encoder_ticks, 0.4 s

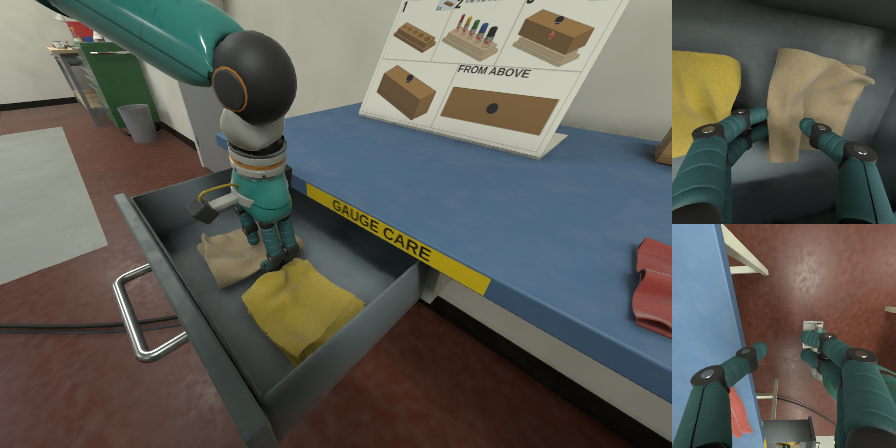R joints 62 124 -57 136 108 -69 -148, 273 -402 984, 1 0 -100, -100 0 -1, 36, tips 0 -27 146, 12 26 146, -12 26 147. L joints 52 82 -72 130 58 -79 -22, 300 357 771, 0 24 -97, -1 97 24, 34, tips 0 26 145, 12 -25 147, -12 -25 146. Torso joints 466. Base. Head 46 36. Camera 169 63 1031, 57 58 -58, 72 -70 0
2757,3461,1402,3596,3281,1265,361,36,0,-27,146,12,26,146,-12,26,147,2641,2978,1230,3525,2707,1147,1798,34,0,26,145,12,-25,147,-12,-25,146,466,0,0,2048,2570,2452

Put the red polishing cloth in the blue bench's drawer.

2757,3461,1402,3596,3281,1265,361,36,0,-27,146,12,26,146,-12,27,147,2631,3017,1253,3531,2764,1225,1757,34,0,27,146,12,-25,147,-12,-26,146,466,0,0,2048,2568,2452
